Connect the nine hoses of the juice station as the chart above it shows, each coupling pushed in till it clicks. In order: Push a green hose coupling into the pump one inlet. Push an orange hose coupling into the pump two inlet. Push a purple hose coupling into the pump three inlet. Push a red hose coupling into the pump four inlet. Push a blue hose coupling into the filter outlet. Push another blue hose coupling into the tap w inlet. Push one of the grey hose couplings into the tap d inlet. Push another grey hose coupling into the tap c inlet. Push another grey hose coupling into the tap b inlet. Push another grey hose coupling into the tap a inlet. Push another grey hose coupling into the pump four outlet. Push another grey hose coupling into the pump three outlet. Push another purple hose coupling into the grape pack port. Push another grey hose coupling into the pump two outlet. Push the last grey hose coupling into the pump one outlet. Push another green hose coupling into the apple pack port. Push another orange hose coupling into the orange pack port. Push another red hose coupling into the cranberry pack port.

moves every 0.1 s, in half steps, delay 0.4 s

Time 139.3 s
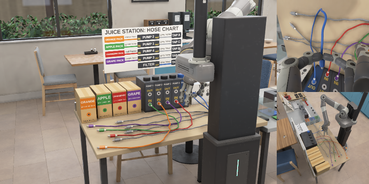C517 R589640684525596516413529460001t500485658i530601674m500509660r470594676e647510678

R569492573i500509494r500509494e520486469
R567498575e513496481
R565502575i500504497r500504497e511502489
R565508577502500498500e512514495
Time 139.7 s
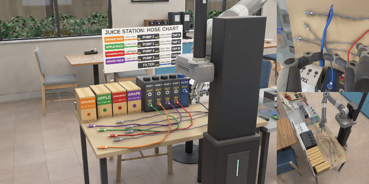C517 R608639696526595516413530461002t500485658i530605671m500510661r470605671e657503666

R565520575i500502499r500502499e512528503
R563530573e509536509
R561536572i500499501r500499501e507542515
R559540574e505548518
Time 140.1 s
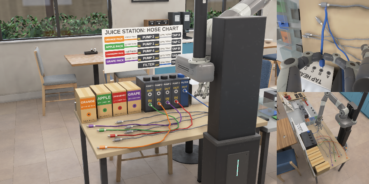C517 R623638712526595516413530461002t500484658i530614665m500510661r470614665e661502661

R557546572e503554520
R550544566e499552520
R529526540t500504498i500501500r500501500
R507508513m500494497
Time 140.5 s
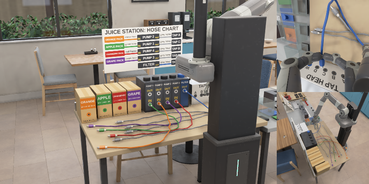C517 R637644728526595516413531461002t500484658i530616664m500510661r470616664e663509663

Rt500505497i500499500m500493496r500499501
Ri500501499m500492496r500501499
Rt500506497i500499501m500491495r500500499
R502504504i500494504r500498502
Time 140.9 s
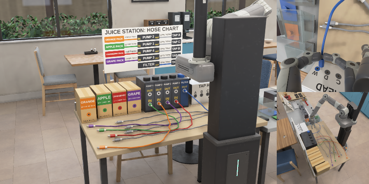C517 R648653742526595516413530461001t500485658i530617664m500509660r470617664e663520667

R512524527t500507496i500494504m500490494r500493505
R521546550i500496503m500489494r500492505
R516548555t500508496i500494504m500488493r500494504
R507534547500500500500r500494503e484550523
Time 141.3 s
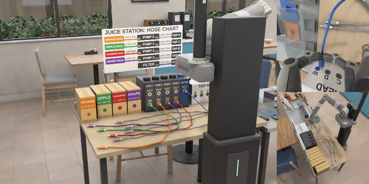C517 R648653742527595516413531461001t500485658i530616664m500509660r470616664e663520667

R498520534t500509495i500498501m500487492r500494503
R492514524i500499500m500486492r500496502
R493510516t500510494m500485491r500498501
R495506510t500509495i500496502m500486492r500496502
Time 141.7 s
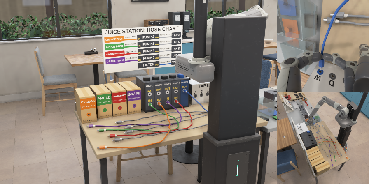C517 R651662752526595516413531461001t500485658i530608670m500509660r470608670e660531673

R498502506i500494503r500494503
R500500502i500493504r500494503
Ri500494503
Ri500495502r500497502
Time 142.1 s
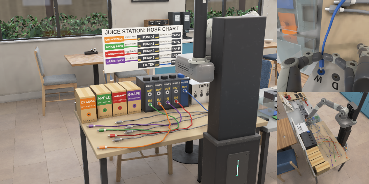C517 R650665757526595516413531461001t500485658i530605671m500509660r470603672e657534676

hold
R496498504496504498500
R493496510494506498500
R491498509494506498500t500510494i500499500m500485491r500499500
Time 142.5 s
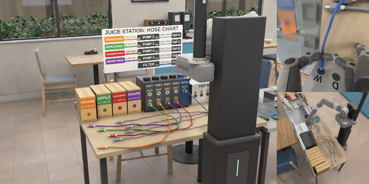C517 R650665757526595516413531461000t500485658i530598675m500509661r470597675e657535676

R493502508t500509495m500486492
R497504508
R497504510
R495500510500498500500
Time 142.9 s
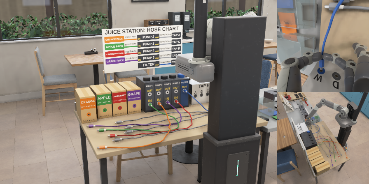C517 R649664758528595513412531463000t500485658i530595676m500509661r470595676e654535678

R495496508502494500500
R494492506504492500500t500510494m500485490
R490490503504490502500t500512493m500482489
R488490505502490502500t500514491m500480486
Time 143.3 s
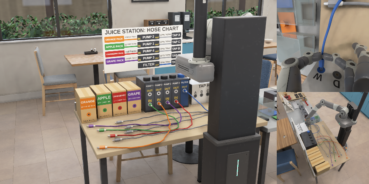C517 R648665760528595511412531463000t500485659i530594676m500509661r470594676e652537680

R490492505502490500500t500516490m500477484
R492496505502494500500t500518488m500475482
Rt500519487m500473480
hold
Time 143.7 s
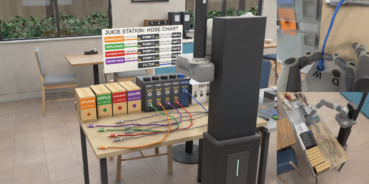C517 R647664760527595514414531459000t500485659i530594676m500509661r470594676e653535679

Rm500472480
hold
R494496506
R493496510
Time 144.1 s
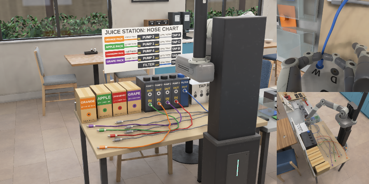C517 R647664761527595516415531457000t500485659i530594676m500508661r470594676e653535679

R493496514
R493496516
R491496517
R489494517
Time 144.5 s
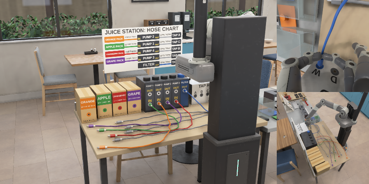C517 R647664761527595515415531457000t500485660i530594676m500508661r470594676e653535679

R489494517
hold
hold
hold
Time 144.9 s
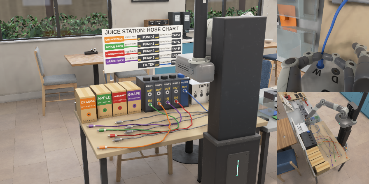C517 R647664762527595515415530457000t500485660i530594676m500508661r470594676e652535680

R494496506e506500494
R496496502t500520486i500501500
Rt500514490i500508497m500481485r500508496
R496496502t500502496i500519490m500498494r500520489
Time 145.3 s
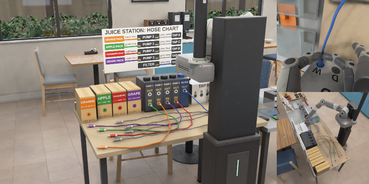C517 R646664762527595515415531457000t500485660i530594676m500508661r470594676e652535680

R496496502t500493500i500522487m500510499r500520488
Rt500492500i500518488m500512500r500516489
R498498500t500492500i500512490m500512502r500514489
Rt500494499i500507494m500505500
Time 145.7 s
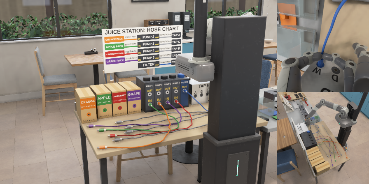C517 R646664762527595515415531456000t500485660i530600674m500508661r470599674e653536679

Rt500497499i500505496m500501500
Rt500500499
Rt500501500i500502498
Ri500502498
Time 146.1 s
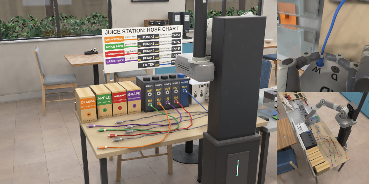C517 R646663762526595516416531456019t500478659i530621661m500520660r470621660e653535679

hold
Rt500501500
R498498500
R498494500
R496490496
R497482490
R497472484
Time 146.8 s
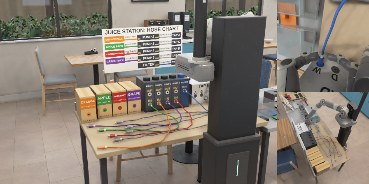C517 R646663762526595516416531456019t500477658i530623659m500520660r470625657e653535679

R498464474500502500500
R501462462500504500500t500499500m500501500e519462479
R507466456498510500500e524464472
R511472455498516500500
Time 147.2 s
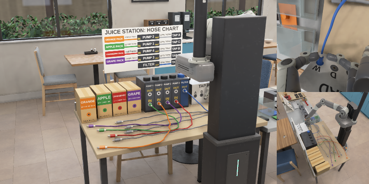C517 R645661761526595516416531456019t500478658i530623659m500520660r470625657e654533678

R511480459498522500500t500499500
R511490461498528500500
R510496465500532500500
R512500469500536500500
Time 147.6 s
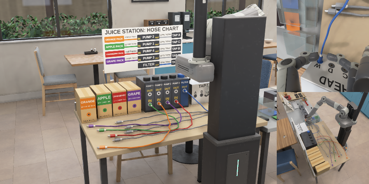C517 R646653754527595515414531459020t500477658i530623659m500521660r470625657e658524674

R512500469498536500500e504506498
R512500471498536498500e506504494
R512500471498536498500
R512500473498536500500
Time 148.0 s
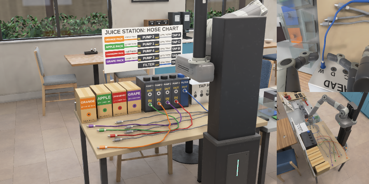C517 R649650744530595509407531481021t500476658i530623659m500521660r470625657e660519671

R512500475498536500500
R510502475498536500500
R510502477498536500500e506510496
R510500477498536498500e509508493
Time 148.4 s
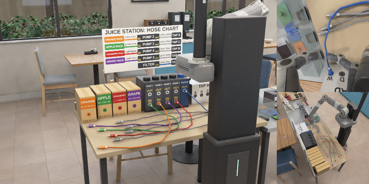C517 R651650738532595501405532504021t500476658i530623659m500521660r470625657e661520670

R512498475500534498500e509504493
R510496475500534500500e509502493
R510494475498536500500e511502489
R510494475498536500500
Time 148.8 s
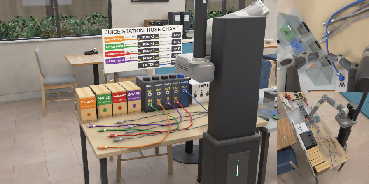C517 R653650732530595491410532530021t500476658i530623659m500521660r470625657e662521669

R510494473498536500500
R510494473498536500500
R514498473498536500500
R516502469498536500500e519510479
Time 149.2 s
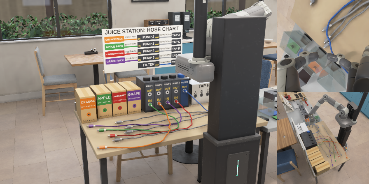C517 R656650726528595483422533553021t500476658i530623659m500521660r470625657e664522667

R517506463498534500500
R515508461500532500500
R512510465500528500500
R512512471498522500500
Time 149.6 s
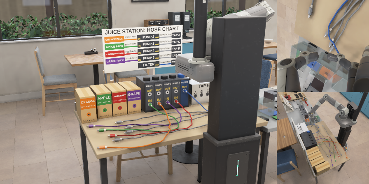C517 R658649720522594475440533573021t500476658i530623659m500521660r470625657e666522664

R510514479498514502500
R507512486500508502500
R505506492500504500500
R500502498
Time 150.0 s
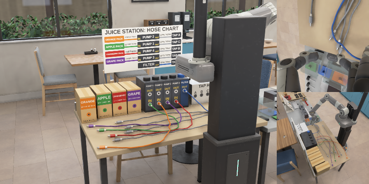C517 R662651711515594469461534586021t500476658i530623659m500521660r470625657e672524658

hold
hold
R500510500
R502522502e502522502
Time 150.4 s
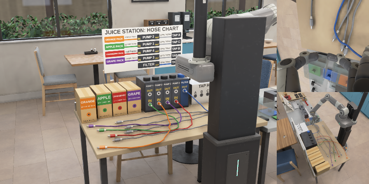C517 R663653709512594468466534588021t500476658i530623659m500521660r470625657e673525657

R502536502e502532504
R502546502e497536510
R500546504e495536512
R498540502e498532506
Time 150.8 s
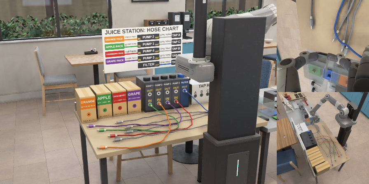C517 R663654709512594468466534588021t500476658i530623659m500521660r470625657e673527657

R492528497
R480518493
R465508488
R450502476
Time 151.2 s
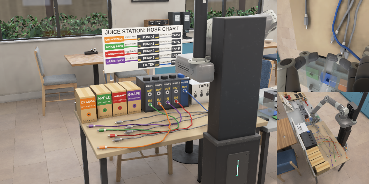C517 R663664710512594468466534588021t500476658i530623659m500521660r470625657e672535659

R440498472e500494500
R434498471e500498500
R432500471e496498506
R432502471e491500511
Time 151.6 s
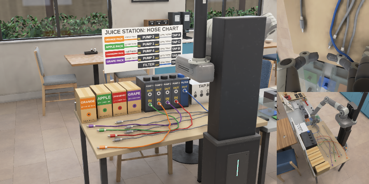C517 R657668707512594468466534588021t500476658i530623659m500521660r470625657e672535660

R432502471e491502511
R434500471e491504511
R436502471e491506511
R436502471e491510511
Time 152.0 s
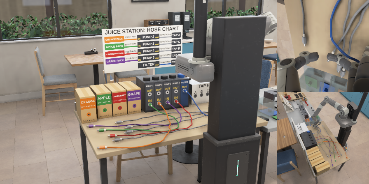C517 R645667702512594468466534588021t500476658i530623659m500521660r470625657e671535661

R444496476
R459490483
R484480493
R508468503
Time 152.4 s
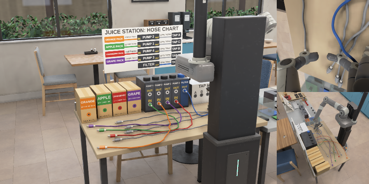C517 R628668695512594468466534588021t500476658i530623659m500521660r470625656e669536664

R520454505r500499501
R520442505e514458477
R517438509
R517442509
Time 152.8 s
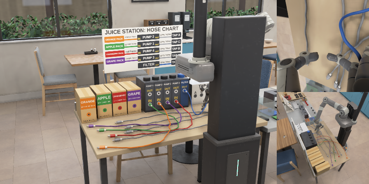C517 R622664692512594468466534588021t500476658i530623659m500521660r470625657e668533664

R515454509m500501500r500501499
R510468505
R504482502
R502494500r500501499
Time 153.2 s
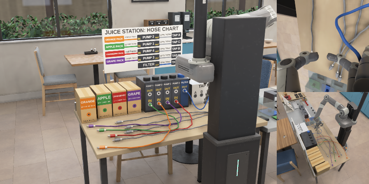C517 R626652694512594469466533588021t500476658i530623659m500521660r470624658e670523660

hold
Rr500501499
R500502500
R502510502
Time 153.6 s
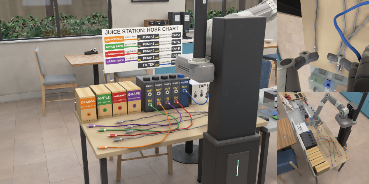C517 R628646694512594468466534588022t500476658i530623659m500522660r470624657e670519659

R506518504502500500500e506518498
R511532509504502498500m500499500e508526499
R517544511e504532504
R519552513504502500500i500503497
R521552517506502500500
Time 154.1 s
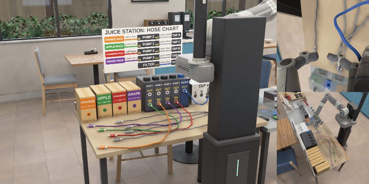C517 R628647695512594468466534588022t500476658i530623659m500522660r470625657e671521659

R529544520506502498500
R535536520508502499500
R538526525510504499500e511522489
R540518527510504499500e511516487
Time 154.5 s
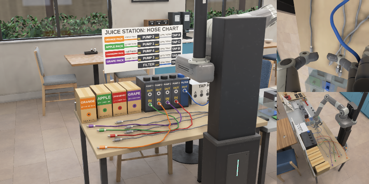C517 R632656697512595470467532589021t500476658i530623659m500521660r470625657e671527660

R540514527510504499500e509510489
R536512527508504499500e509510489
R527508520506502498500e504508494
R515506511504502498500e502502496
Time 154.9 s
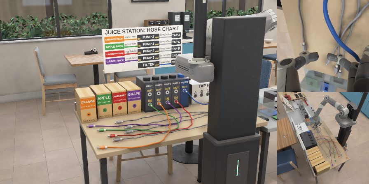C517 R640665703512596475470527591021t500476658i530622659m500521660r470625657e673533658

R506500504e502498496
R502498502e502500498
hold
hold
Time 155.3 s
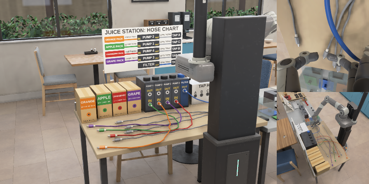C517 R647667707512597479472523593021t500476658i530622659m500521660r470624657e674535657

hold
hold
hold
R500498502
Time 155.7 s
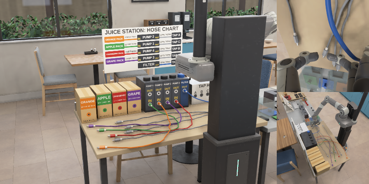C517 R647667708513597480473523593021t500476658i530622659m500521660r470624657e674535657

hold
hold
hold
R502508500508500501500r500501499
R502520500516498501500
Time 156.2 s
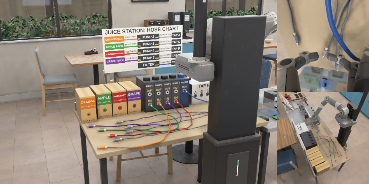C517 R647667708513597480473523593021t500476658i530622659m500521660r470624657e674535657

R500532498524498502500
R500538500528498504500
R498536500526498504500
R498530500522498504500e521526461
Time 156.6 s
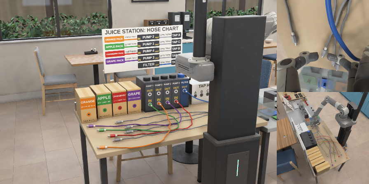C517 R648669708513598486472518594021t500476658i530622659m500521660r470624657e675536655

R498520500516498501500e514522473
R498512500510500501500e509514481
R500506502m500501500r500500499e505512488
R500504500r500499500e502508494
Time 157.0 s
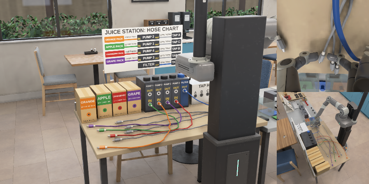C517 R647676709511599502470501596021t500476658i530622659m500521660r470624657e679539649

Re500504500
Rm500502501r500498503
Rr500497504
Rt500504500i500502498m500498501r500500501
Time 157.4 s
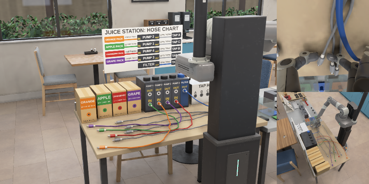C517 R647679709510599508470495595021t500476658i530622659m500520659r470623657e681543644

Rt500505500m500496501r500503498
Rr500504496
Rt500504500m500496500
Rm500495500
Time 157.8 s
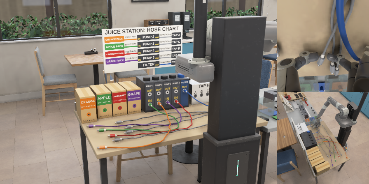C517 R647679709510599508470495595021t500477657i530622659m500521659r470621661e681543644

Rt500503500
Rt500499500m500500501
Rt500505497i500501499m500490495r500498502
Rt500512493i500498502m500480488r500494505
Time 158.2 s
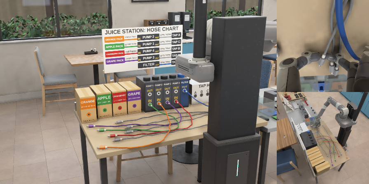C517 R647679709510599509470495595012t500482658i530622660m500517660r470623658e681543644

Rt500516490i500494505m500474483r500492506
Ri500492506r500492506
Ri500492506m500475485r500492505
Rt500514492i500493505r500492505
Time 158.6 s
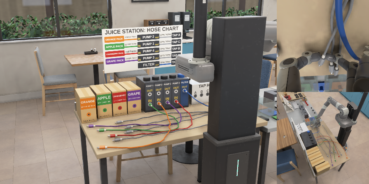C517 R647679709510599509470495595008t500483657i530620661m500515658r470620661e681543644

Ri500492506r500492505
Rt500515492r500492505
Rr500492504
Ri500494504r500491504
